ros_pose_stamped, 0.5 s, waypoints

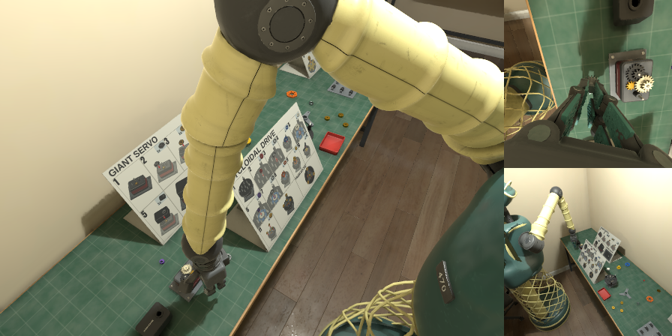R 626 -48 84, 0 0 -100, 69 -73 0, 11. Base. Camera 468 231 880, 12 -66 -74, -98 -17 -1
pose: {position: {x: 0.6260, y: -0.0481, z: 0.0840}, orientation: {x: -0.930, y: -0.368, z: 0.002, w: 0.000}}
gripper: {position: 0.0108}
base: {forward: 0.0000, left: 0.0000, turn_left: 0.000}

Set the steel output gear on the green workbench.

pose: {position: {x: 0.6243, y: -0.0466, z: 0.0357}, orientation: {x: -0.930, y: -0.368, z: 0.000, w: -0.002}}
gripper: {position: 0.0001}
